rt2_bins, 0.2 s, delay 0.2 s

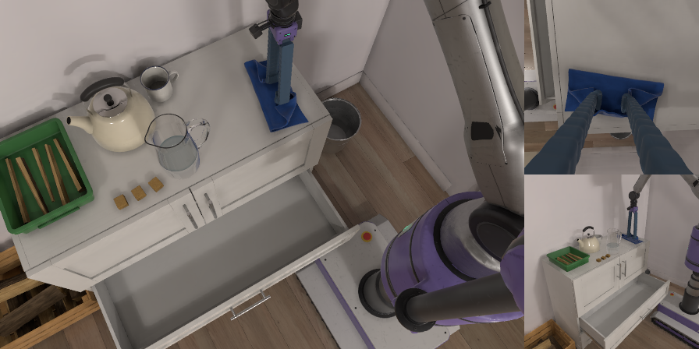R 714 108 890, 0 0 -100, 99 -16 0, 53. Camera 94 528 2021, 32 -19 -93, -50 -87 1

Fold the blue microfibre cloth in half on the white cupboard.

0 128 128 128 128 128 128 183
